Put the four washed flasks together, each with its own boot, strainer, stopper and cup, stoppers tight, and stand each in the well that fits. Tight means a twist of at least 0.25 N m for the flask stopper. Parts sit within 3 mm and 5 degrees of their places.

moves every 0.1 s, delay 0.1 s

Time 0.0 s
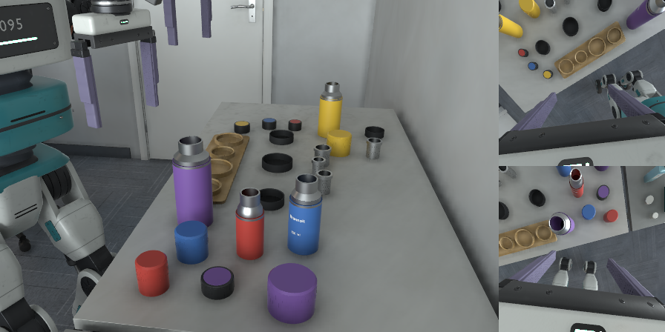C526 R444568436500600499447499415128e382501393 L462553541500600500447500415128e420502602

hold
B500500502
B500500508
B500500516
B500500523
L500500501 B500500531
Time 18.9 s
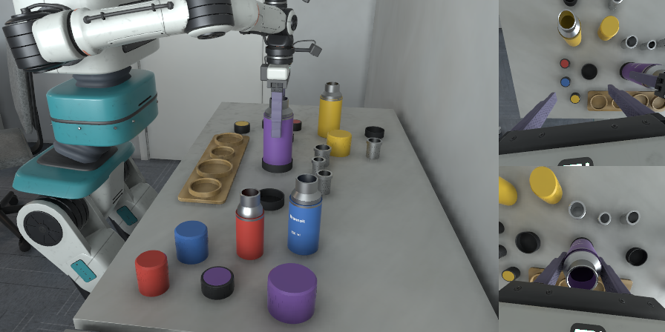C526 R518605512500600499485499401075e481523447 L519579568500600500500500400128e476532626

R480480495
R469479492
R460481489e492478476
R453486487e491480475
R449492486e491484477
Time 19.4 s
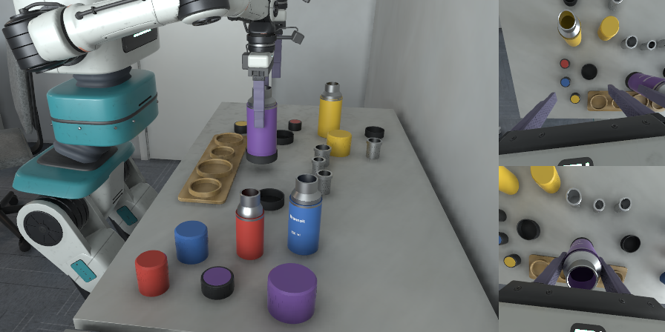C526 R503595508501600499485499401075e478514436 L519579568500600500500500400128e476532626

R451498486e492489480
R456501487e493492484
R465503490e495495489
R476503494
R487502497
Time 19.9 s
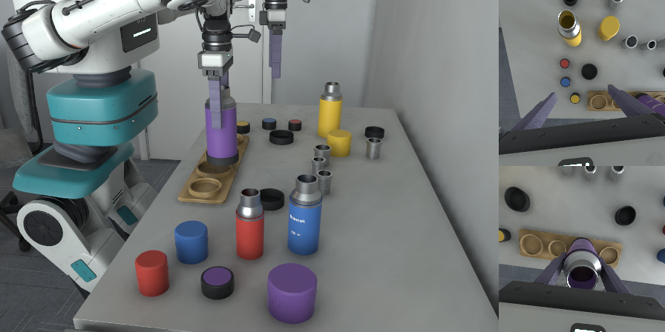C526 R480595501501600499485499401075e474509428 L519579568500600500500500400128e476532626

R495501498
hold
hold
hold
R498503501
R497506502
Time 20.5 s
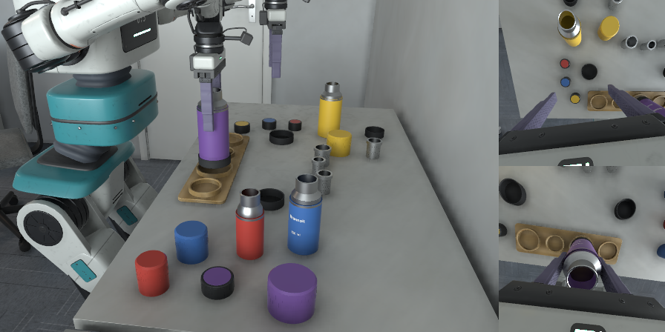C526 R477596500500600499485499401075e474510428 L519579568500600500500500400128e476532626

R497508501
R499508501
R500507500
R500506500
R499507500
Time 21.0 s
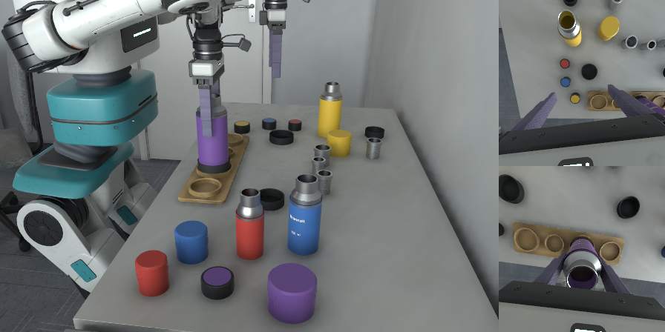C526 R477600501501600499485499401075e475512429 L519579568500600500500500400128e476532626

R499507500
R499502500
R499500500
R499500500
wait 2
R499501500500500500517
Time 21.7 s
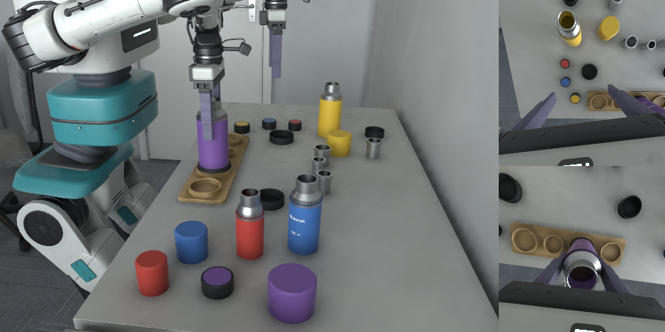C526 R477602501501600499485499401075e476512429 L519579568500600500500500400128e476532626

hold
hold
hold
hold
hold
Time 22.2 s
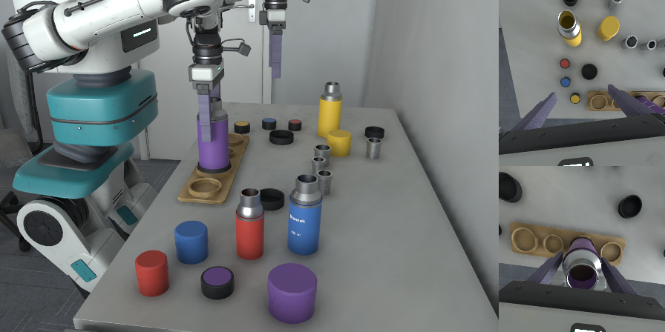C526 R477602501501600499485499401092e476513430 L519579568500600500500500400128e476532626

R500497500 L501501498
R500492500 L504504494
R500482500 L509509486500499500500
R501470499 L515514476499498500500
R501460498e490480493 L520520466499498500500
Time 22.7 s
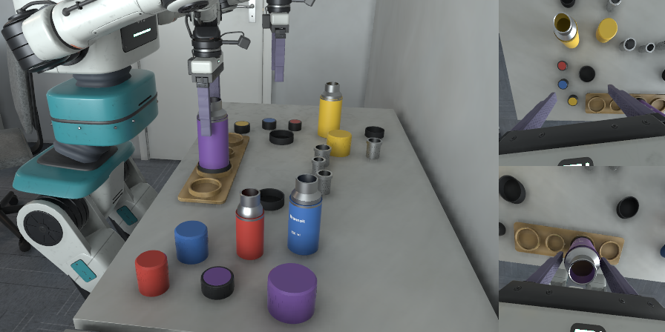C526 R477595501501600499485499401092e474509428 L522583562500600499501499400128e481533621

R501453496e487477492 L524526459500498500500
R502452491500502501500e486480489 L526529454500497500500
R502456483500504501500e484484482 L526528452500497499500
R502467473500507500500 L526528452500497499500
R502480461500511500500 L527529453
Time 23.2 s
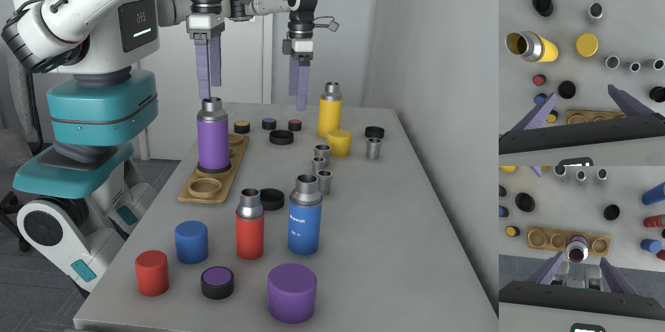C526 R477571494501600499479500402092e466499419 L536598537499600500507500400128e496538599

R504492452500514501500 L527528454499498499500
R505501447500515501500e474508456 L525526457499497499500
R505507445499516500500e471511457 L521521465
R504510443499516500500e468515458 L514516475500499498500
R504512443499515500500e466518460 L508510485500499498500
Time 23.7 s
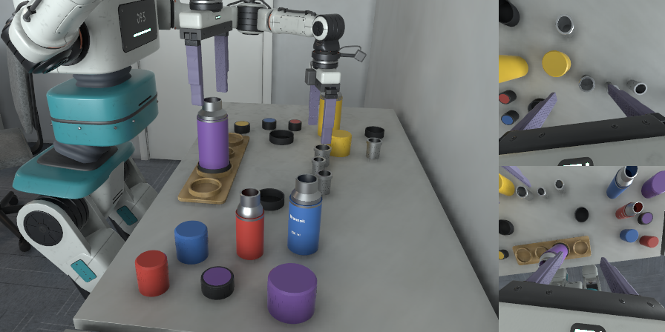C526 R479572465500600500452500412092e450505395 L547610517499600500510500401128e502543576

R505512443499515500500e465520464 L504505493
R505512443499516500500e465522469
R505512442499516500500e465522474
R506512443499516500500e466521478
R507513443499515500500e468519483 L500500500
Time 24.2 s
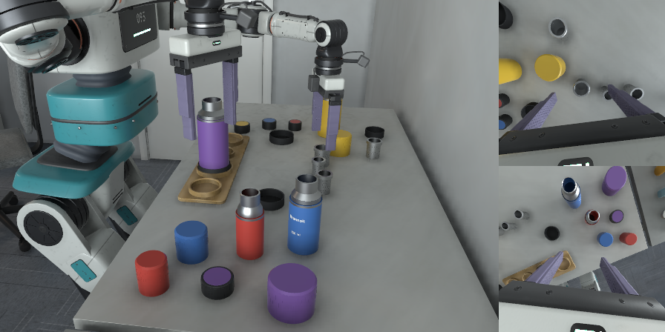C526 R482578434500600500429500430092e430517379 L548612515500600500511500401128e502543574

R506514443499515500500
R505515444499515500500
R504519448499514500500
R504525454499513500500
R504534463499511500500
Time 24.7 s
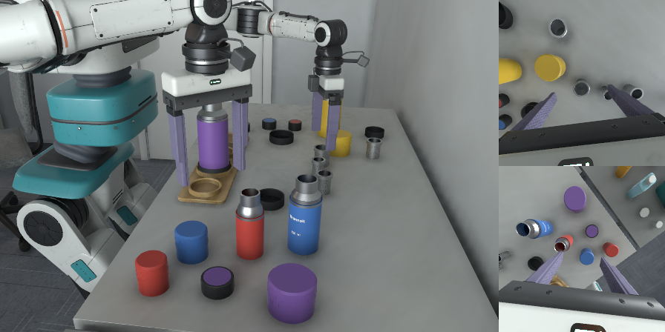C526 R484589405500600500413500452092e416527373 L548612515500600500511500401128e502544574

R503543472499508500500
R502548479499506500500
R502548485499505499500e498508499
R502541489499503499500e501504500
R501530492500502499500
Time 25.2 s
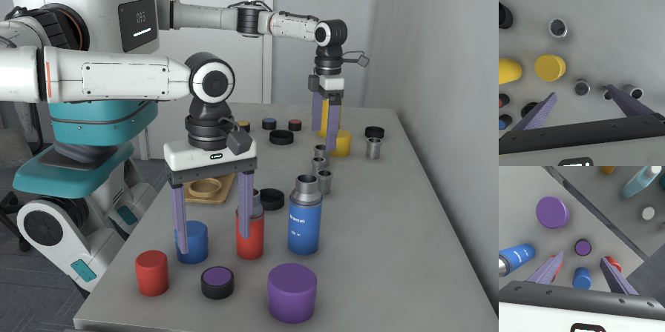C526 R485613394499600500408499462092e414532372 L548612515500600500511500401128e502543574

R502518495
R501509497500501500500
R500504499
R500501500
hold
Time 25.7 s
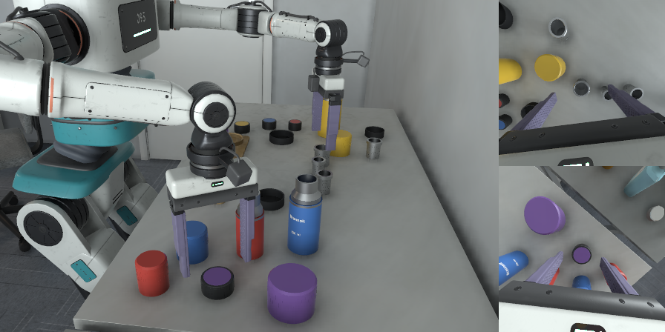C526 R485618392499600500407499463092e415534372 L548612515500600500511500401128e502544574

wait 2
L500500500500500500460
L500500500500500500460
L500500500500500500460
L500500500500500500460
L500500500500500500475
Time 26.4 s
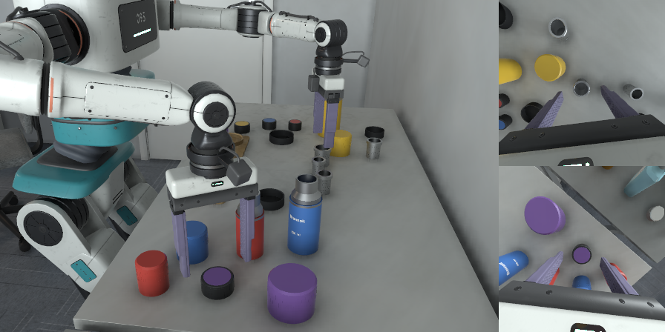C526 R485618392499600500407499463092e415533372 L548612515500600500511500401075e502544574

hold
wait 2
L500505500
L501511500
L501516500
L502516501
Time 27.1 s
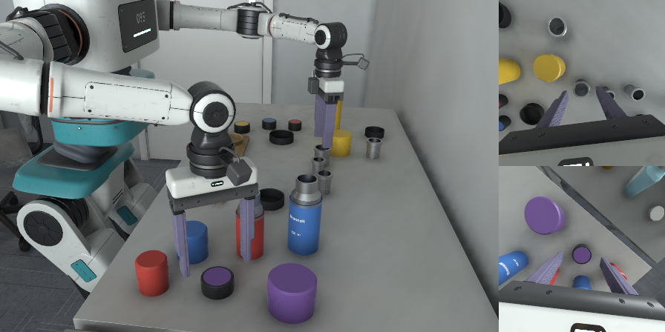C526 R485618392499600500407499463092e415533372 L548615515500600500511500401069e502546574

L501511501
L500506500e499499502
hold
hold
hold
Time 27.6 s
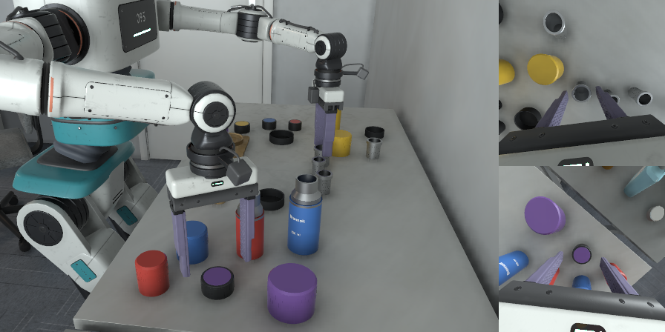C526 R485618392499600500407499463092e415533372 L549619515500600500511500401069e502546574

L500500500500500500460
L500500500500500500460
L500500500500500500460
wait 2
L500500500500500500460
L500499500500500500490
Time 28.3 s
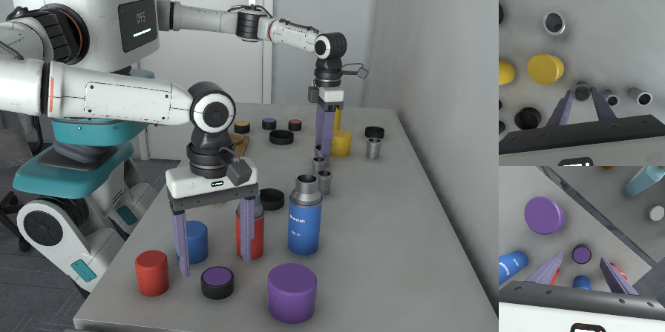C526 R485618392499600500407499463092e415533372 L549619515500600500511500401046e502546574

L499495500500500500490
L498488500500500500490
L494479500
L488471498
L479465495
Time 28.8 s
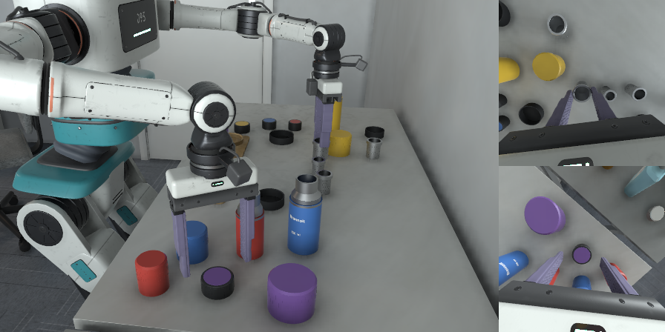C526 R485618392499600500407499463092e415533372 L546610515500600499511499401046e502543576

L471462494
L464461493e499482511
L458462492e498481510
L457463492e499483504
L457464492e499484501
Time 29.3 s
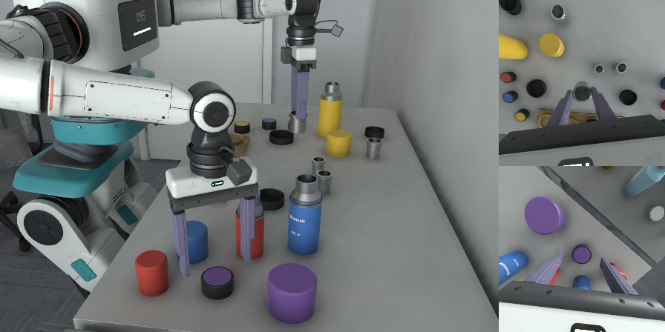C526 R485618392499600500407499463092e415533372 L526590511501600499511499401046e501534581

L457464491e499482498
L457464491e497470496
L455463490e495466496
L453463490e493463494
L452468490e492465493
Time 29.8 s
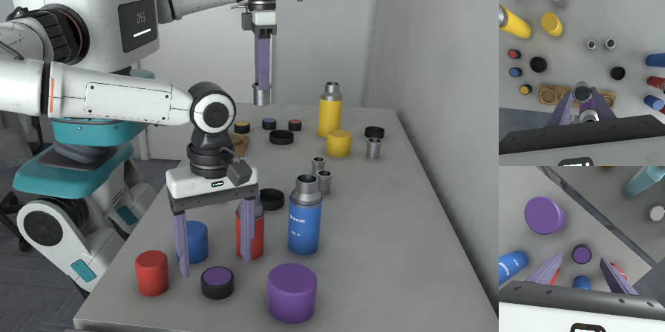C526 R485618392499600500407499463092e415533372 L502570507501600500511500401046e499518580

L452475489
L455487490
L460497491
L470504494
L480507496
